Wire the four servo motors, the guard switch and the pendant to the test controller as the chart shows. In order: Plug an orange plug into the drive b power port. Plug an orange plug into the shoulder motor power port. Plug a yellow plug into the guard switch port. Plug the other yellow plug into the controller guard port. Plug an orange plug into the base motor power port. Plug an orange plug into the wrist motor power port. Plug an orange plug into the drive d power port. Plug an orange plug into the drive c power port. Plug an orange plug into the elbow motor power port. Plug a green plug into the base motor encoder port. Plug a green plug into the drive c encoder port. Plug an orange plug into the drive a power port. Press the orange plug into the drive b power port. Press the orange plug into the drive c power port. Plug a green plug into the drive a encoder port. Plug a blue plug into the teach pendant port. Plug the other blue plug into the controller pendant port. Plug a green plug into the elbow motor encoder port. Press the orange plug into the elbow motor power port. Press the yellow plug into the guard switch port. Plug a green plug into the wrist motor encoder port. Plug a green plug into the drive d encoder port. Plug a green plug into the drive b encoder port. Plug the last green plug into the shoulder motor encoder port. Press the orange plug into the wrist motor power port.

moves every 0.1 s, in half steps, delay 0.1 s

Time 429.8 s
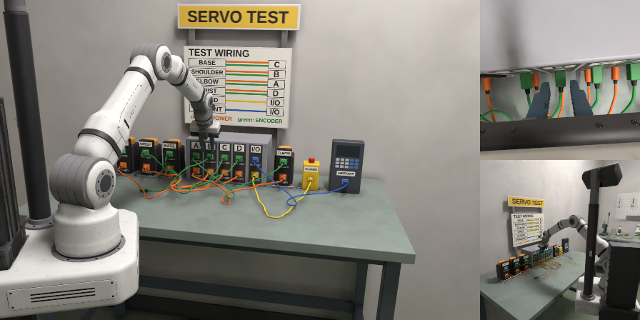C515 R472593651506591541599500484028e440506545

R439438437500472500500
R414456431502458501500
R395482430502446501500
R384504434502438501500
R381510437502434501500
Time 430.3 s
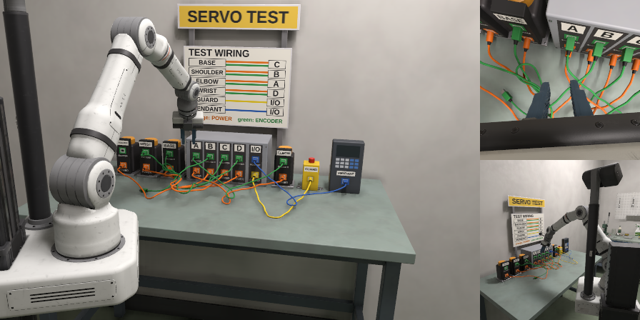C515 R448583633490590542597500523028e431487528

R381510437502434501500
R385516438501436503500
R401548456501440503500
R422582479501448503500
R446604500499462502500
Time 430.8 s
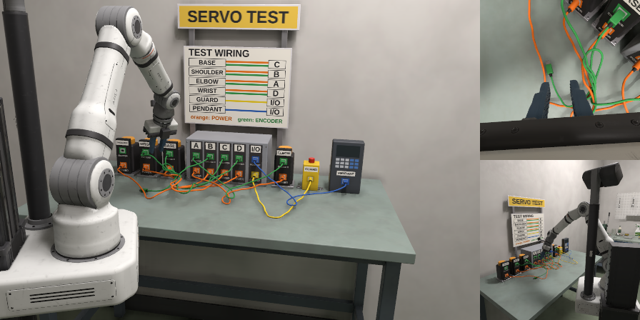C515 R422590620471590534574499567028e426484523

R465600507499478502500
R481582505
R490562503500496500500
R497534501
R500512500
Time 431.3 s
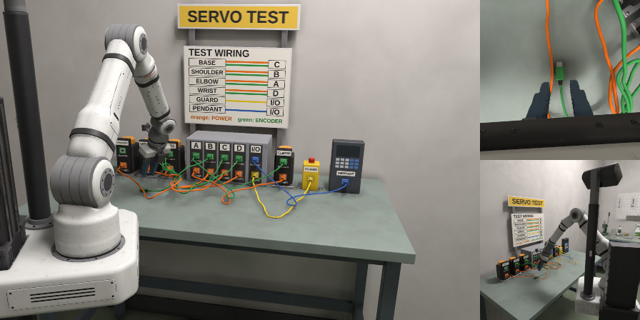C515 R415611621466590528564500577028e426494537

hold
hold
R500506506499502497496
R499514513495502496500
R497524518489502489500
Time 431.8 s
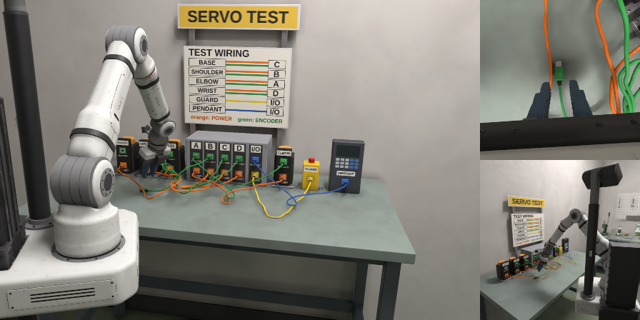C515 R415612622467590528564500577024e426495538

R497528523483502483500
R496534520482502480500
R495538517486504481500
R491538507
R487536501497500497500
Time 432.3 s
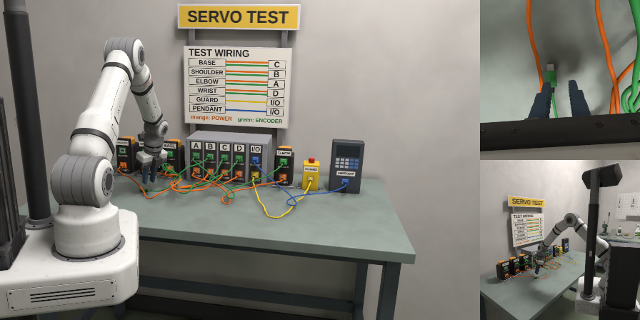C515 R414621627480597517566500575024e421502546

R484528491
R485520490
R489516489
R496516494
hold
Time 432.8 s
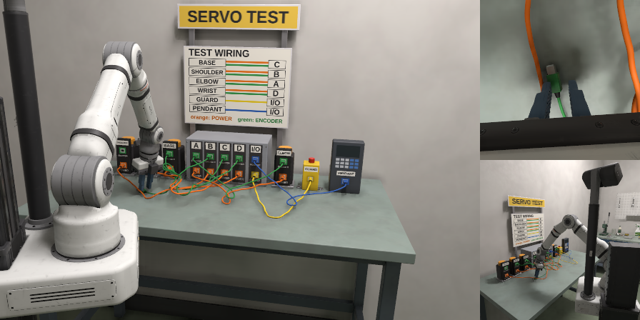C515 R411627625481597516566500575024e419505549

R500514500
hold
R498514499
R498512499500500500506
R498504499
